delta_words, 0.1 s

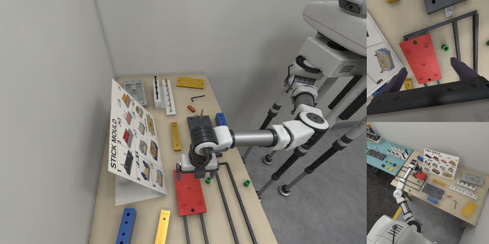R 76 608 288, 1 100 1, 100 -1 8, 110. Base. Camera 1564, 4 74 67, 100 -5 0

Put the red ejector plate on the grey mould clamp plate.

R left 12 down 22 near 20 tipnear 1 ccw 4 B500500500
